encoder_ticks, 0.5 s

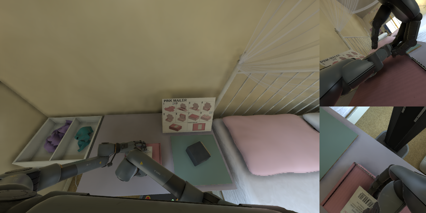R joints 5 -4 -59 87 163 95 53, 316 103 880, 79 -6 -61, -61 -22 -76, 27, tips 15 14 124, 24 57 124, 6 60 124, -14 62 121. L joints 13 53 -71 73 -6 42 35, 388 171 822, 11 -48 -87, -29 83 -48, 21, tips 101 -69 63, 29 -107 123, 6 -107 127, -18 -107 121. Torso joints 844. Base. Head 3 48. Camera 128 4 1597, 67 3 -74, 5 -100 0
2107,1998,1372,3042,3908,3130,2652,27,15,14,124,24,57,124,6,60,124,-14,62,121,2194,2655,1235,2877,1982,2526,2448,21,101,-69,63,29,-107,123,6,-107,127,-18,-107,121,844,0,0,2048,2082,2595

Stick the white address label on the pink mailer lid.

2101,2004,1362,3054,3908,3138,2659,29,15,14,124,25,60,124,6,60,124,-14,63,121,2196,2653,1231,2873,1980,2519,2453,19,102,-69,64,29,-101,125,6,-108,122,-18,-107,121,844,0,0,2048,2084,2595
